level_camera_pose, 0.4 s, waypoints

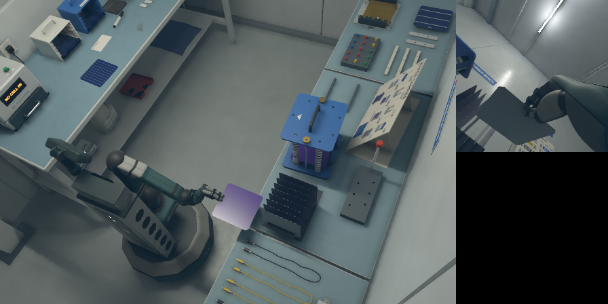R -266 1468 670, 90 -5 -43, -2 -100 5, 0, tips 14 42 124, 24 52 125, 5 52 124. Base. Camera 1564, -14 85 52, 99 16 0
R434867418590495457498400505000t500500500i500500500m500500500 B500500500

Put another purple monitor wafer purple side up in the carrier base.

R434867418590496457498400505000t502520492i497490496m500492495 B625500500
